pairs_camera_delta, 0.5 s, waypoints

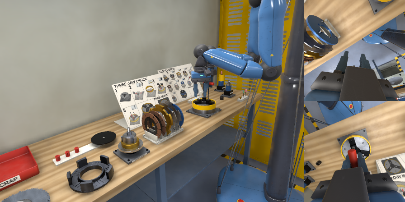R 377 -100 1255, 7 94 33, -83 23 -50, 22. L 260 -36 1018, 6 94 33, 100 -4 -7, 38. Base. Camera 533, -7 -94 -33

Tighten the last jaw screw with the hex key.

R: position x=-1 y=+3 z=+4 rotation rx=+4.0 ry=+58.0 rz=+19.8 grip=-22 | L: position x=+0 y=+0 z=+0 | base forward=+0 left=+0 turn_left=+0.0
